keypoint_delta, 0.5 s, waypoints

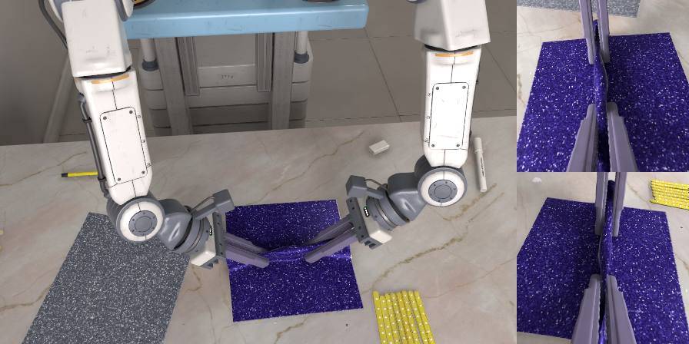R 6 698 382, 71 70 10, 14 0 -99, 6. L 94 698 394, -71 70 -10, -14 0 99, 9. Camera 1475, 0 78 63, 100 0 0

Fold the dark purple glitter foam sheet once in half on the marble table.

R501489501497502504499502495 L499489500501501497500501506
